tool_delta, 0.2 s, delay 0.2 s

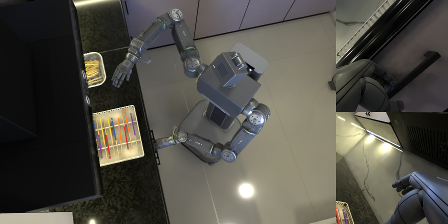R -248 1327 624, -33 77 -55, -39 -64 -66, 81, tips 13 -10 103, 18 89 104, 3 90 105, -11 90 102, -24 88 86. L -100 1768 393, -53 84 -13, 82 54 19, 25, tips 12 -21 104, 18 -58 106, 3 -58 106, -10 -59 102, -23 -61 92. Base. Camera 1847, -1 94 33, 100 1 0

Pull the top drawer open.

R500500500500500500500t500500500i500500500m500500500r500500500l500500500 L500500502500500500489t500495500i500507500m500506500r500505500l500505500 B500500500
